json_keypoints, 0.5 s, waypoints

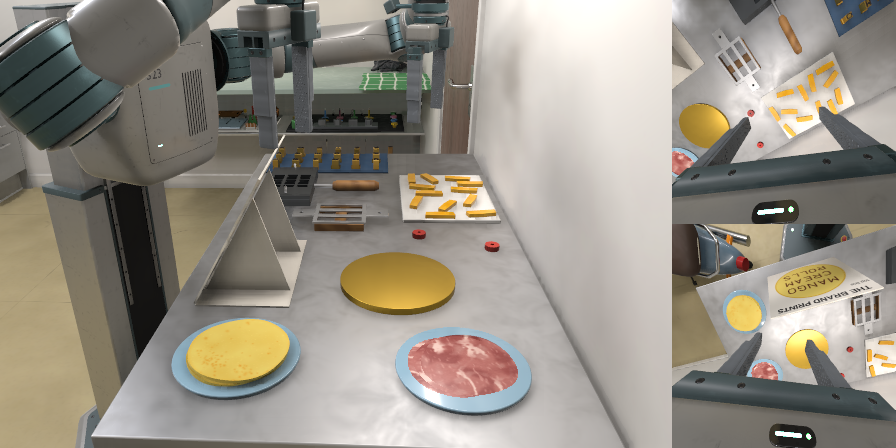R 492 -180 278, 0 0 -100, 0 100 0, 81. L 544 262 221, 0 0 -100, 0 100 0, 128. Camera 913 -831 478, -43 81 -41, 89 46 -2
{"right": {"points": [492.6, -179.5, 397.7, 492.3, -230.2, 277.7, 492.3, -129.3, 277.6]}, "left": {"points": [543.8, 261.8, 341.0, 543.5, 335.7, 221.0, 543.6, 187.7, 221.1]}}

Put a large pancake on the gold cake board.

{"right": {"points": [491.3, -301.5, 363.7, 491.0, -346.5, 243.8, 491.0, -256.9, 243.7]}, "left": {"points": [543.2, 261.0, 341.4, 543.0, 335.0, 221.4, 543.1, 187.0, 221.4]}}
